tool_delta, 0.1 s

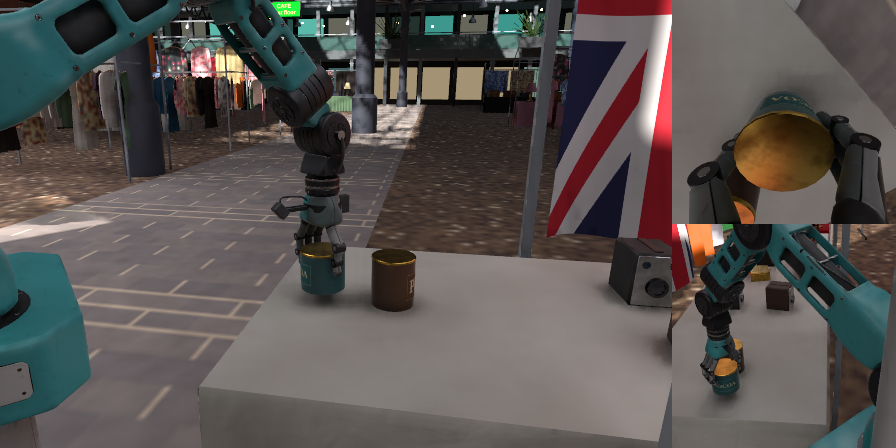R -23 298 807, 0 100 0, -57 0 82, 72, tips 0 -44 122, 19 38 123, 0 43 123, -19 39 123. Camera 374, 0 27 96, 100 0 0

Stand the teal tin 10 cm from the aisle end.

R496509510500500500485t500522498i500485499m500487500r500486499
